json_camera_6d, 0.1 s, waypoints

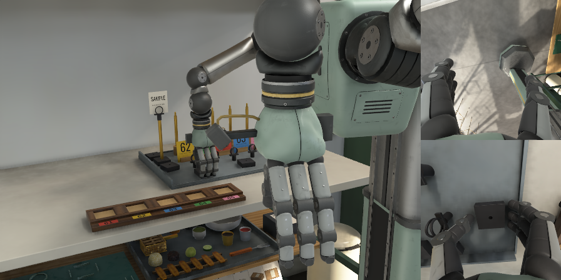R -24 100 1506, 4 97 25, 40 22 -89, 62, tips 0 -41 145, 23 39 147, 0 39 147, -23 39 147. L 93 99 540, 3 96 27, -14 -26 95, 126, tips 0 76 145, 23 -74 147, 0 -74 147, -23 -74 147. Base. Camera 527, -3 -96 -27
{"right": {"position": [-0.024, 0.100, 1.506], "rotation": [0.915, -0.134, 0.380, 0.401, 0.220, -0.889], "gripper": 0.062, "thumb": [0.000, -0.041, 0.145], "index": [0.023, 0.039, 0.147], "middle": [0.000, 0.039, 0.147], "ring": [-0.023, 0.039, 0.147]}, "left": {"position": [0.093, 0.099, 0.540], "rotation": [-0.989, 0.070, -0.131, -0.145, -0.261, 0.954], "gripper": 0.126, "thumb": [0.000, 0.076, 0.145], "index": [0.023, -0.074, 0.147], "middle": [0.000, -0.074, 0.147], "ring": [-0.023, -0.074, 0.147]}, "base": [0.000, 0.000, 0.000]}

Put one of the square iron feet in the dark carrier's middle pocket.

{"right": {"position": [-0.024, 0.100, 1.506], "rotation": [0.912, -0.139, 0.386, 0.409, 0.231, -0.883], "gripper": 0.054, "thumb": [0.000, -0.036, 0.145], "index": [0.023, 0.034, 0.147], "middle": [0.000, 0.033, 0.147], "ring": [-0.023, 0.034, 0.147]}, "left": {"position": [0.094, 0.099, 0.541], "rotation": [-0.989, 0.069, -0.131, -0.145, -0.261, 0.954], "gripper": 0.126, "thumb": [0.000, 0.076, 0.145], "index": [0.023, -0.074, 0.147], "middle": [0.000, -0.074, 0.147], "ring": [-0.023, -0.074, 0.147]}, "base": [0.000, 0.000, 0.000]}
